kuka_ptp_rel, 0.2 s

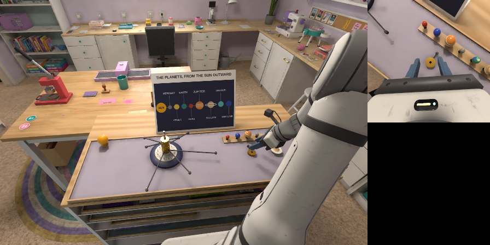R joints 43 22 121 47 43 60, 464 -226 80, 38 33 -86, 65 -76 0, 46. Torso joints 520. Base. Camera 7 140 658, 73 -8 -67, -11 -99 0

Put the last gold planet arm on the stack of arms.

PTP_REL {A1 0.05, A2 1.58, A3 0.28, A4 1.51, A5 -1.22, A6 -2.07}
GRIP(46.8)
